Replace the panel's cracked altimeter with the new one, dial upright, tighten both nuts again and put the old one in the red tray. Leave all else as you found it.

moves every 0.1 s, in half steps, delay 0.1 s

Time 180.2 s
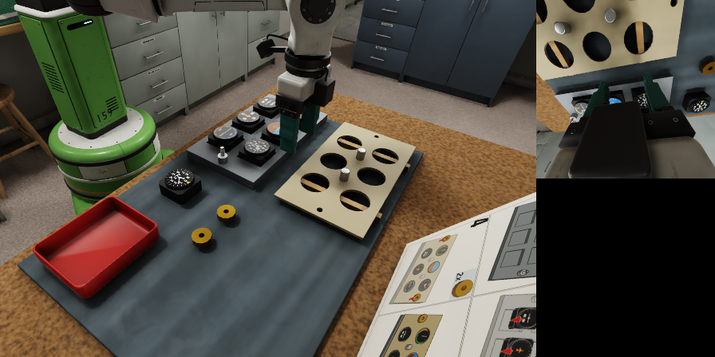C541 R515587375500600500445500417062e431528396

R431506510
R444510508e445508510
R460512507e460504507
R479508504
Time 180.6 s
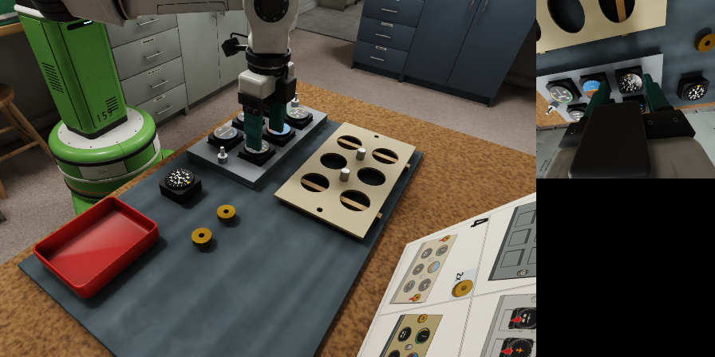C541 R501589377500600500445500417062e417531398

R494502501
hold
hold
hold
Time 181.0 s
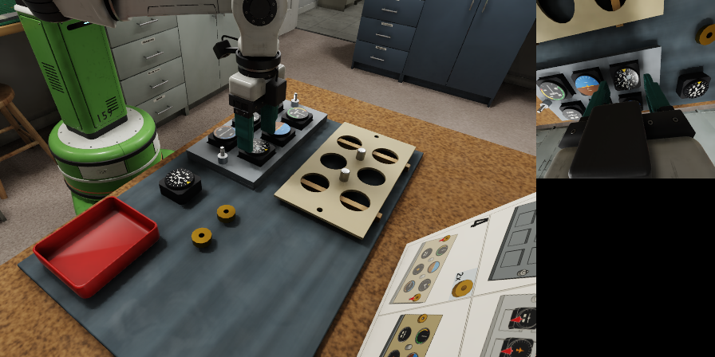C541 R498590378500600500445500417062e415532399

R500500500
R498502500
R498506500
R500508500
R500510500
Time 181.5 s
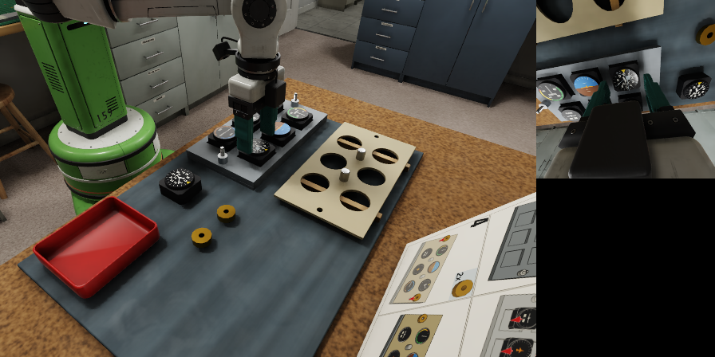C541 R498591377500600500445500417062e415532399

R500510500
R500510500
R500508500
R500508500
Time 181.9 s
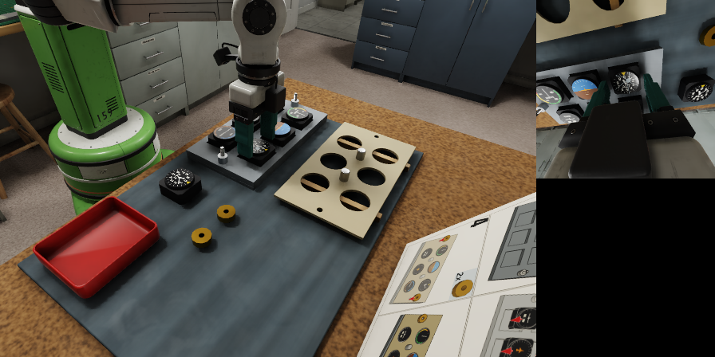C541 R498593377500600500445500417062e415533399

R500510500
R500510500
R500508500
R500508500
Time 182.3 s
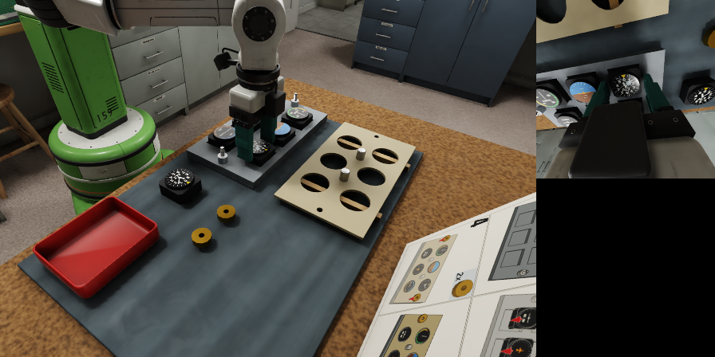C541 R498595377500600500445500417062e415534400

R500510500
R500508502
R500506502
hold
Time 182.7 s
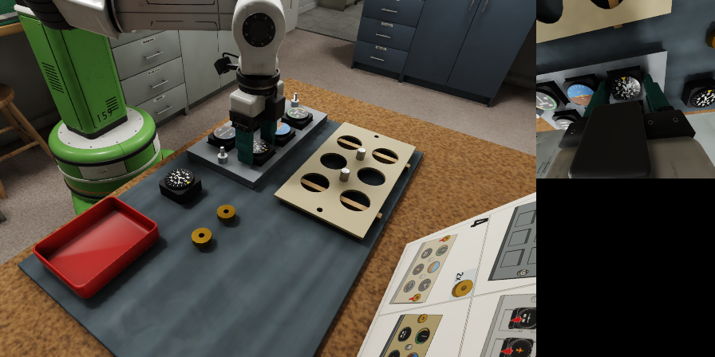C541 R498597377500600500445500417062e415535400

hold
R498500500
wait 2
R500498500500500500493
hold
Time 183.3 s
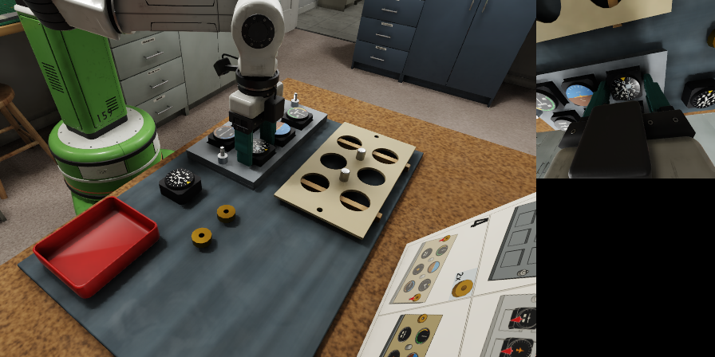C541 R498597377500600500445500417062e415535400

hold
R500500500500500500493
R500500500500500500493
hold
